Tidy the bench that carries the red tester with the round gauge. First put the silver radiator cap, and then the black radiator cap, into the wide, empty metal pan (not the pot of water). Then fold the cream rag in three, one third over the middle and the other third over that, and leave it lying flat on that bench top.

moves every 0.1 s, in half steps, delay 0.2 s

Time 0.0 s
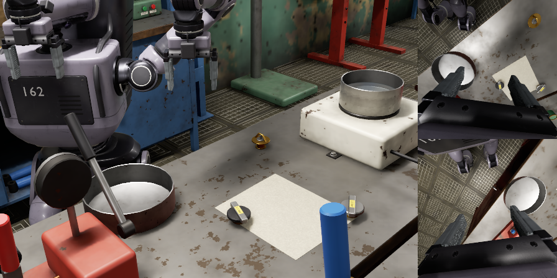C528 R398597522500600500600500492094e342561564 L487611531500600501600500493094e504574598

hold
L502500499
L510498494495498503500
L528494485488496507500
L547488478480492510500
L566488470475488513500e524534516
L587490465471486513500e528542515
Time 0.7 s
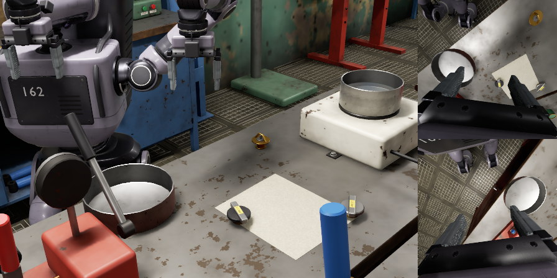C528 R398597522500600500600500492094e342561564 L491610529496600494600503495094e507578600

L606496462467484516500e535556511
L624506461466482517500
L636522460466480514500
L643540461467478511500e538580488
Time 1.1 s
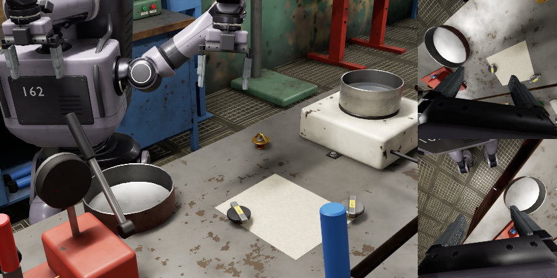C528 R398597522500600500600500492094e342561564 L512609521486595471599516504094e514590602

L644558460472478508500e535584476
L640578456478478507500e527582464
L625594451483480503500e522576451
L608602447489484497500e515568441
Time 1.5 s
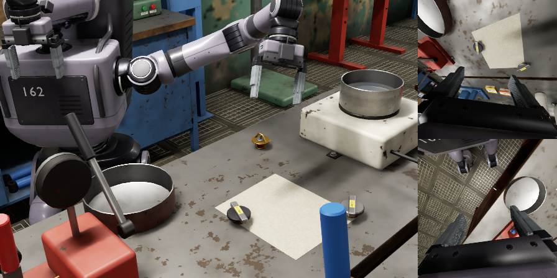C528 R398597522500600499600500492094e342561564 L542620513485584448595527515094e522608597

L591602446495488492500e509556435
L572596446500492488500e500544432
L558584445505494485500e494534430
Re500498500 L546570448507496481500e491520433
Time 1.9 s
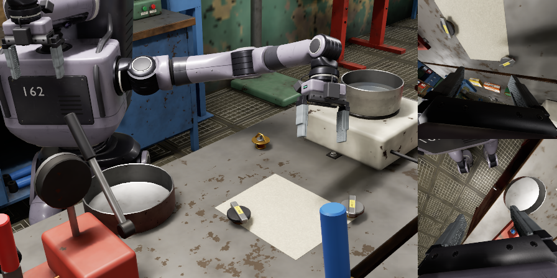C528 R398597522500600499600500492094e342561564 L564642501491580441594526522094e523621583

L534552453506498480500e488510439
L529534459506500480500e488506444
Re500500500 L524524466507500481500e487498452
L519512474506500482500e487494464
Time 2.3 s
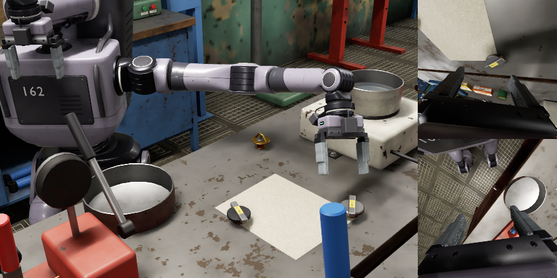C528 R398597522500600499600500492094e342560564 L573655490503583445596513524094e521624568

L513504483505500485500e491494475
L507502489504500491500
hold
hold
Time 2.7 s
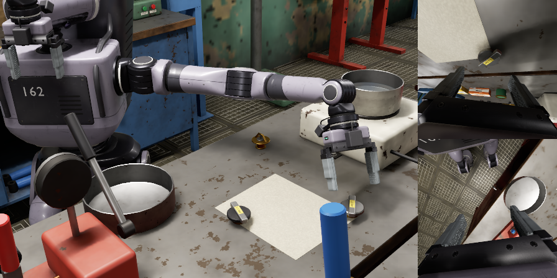C528 R398597522500600499600500492094e342561564 L577657485512585448597501524094e519623562

L500504500500500500486
L500524496497502499500
L497544492497504499500
L499548494
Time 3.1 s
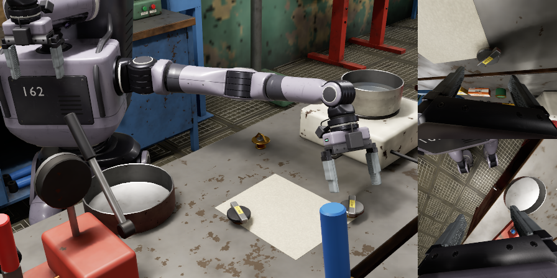C528 R398597522500600500600500492094e342561564 L577658484513585448597500524094e519624563

L500542496
L499540498
L500536500
L501520502
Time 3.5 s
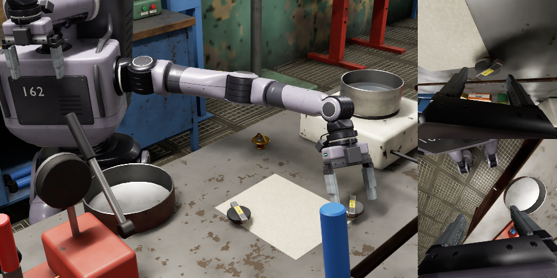C528 R398597522500600500600500492094e342561564 L577668483512584447597500522080e519627563

hold
L500500500
hold
L500500500500500500460
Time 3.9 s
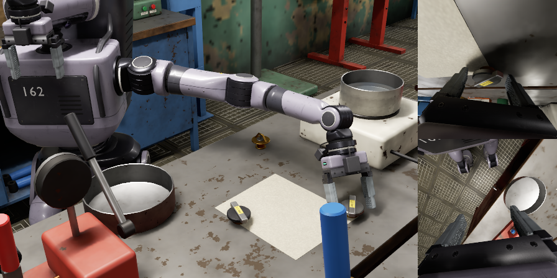C528 R398597522500600500600500492094e342561564 L577672483512584447598500522080e519628563

L500500500500500500460
L500500500500500500460
hold
L500500500500500500460
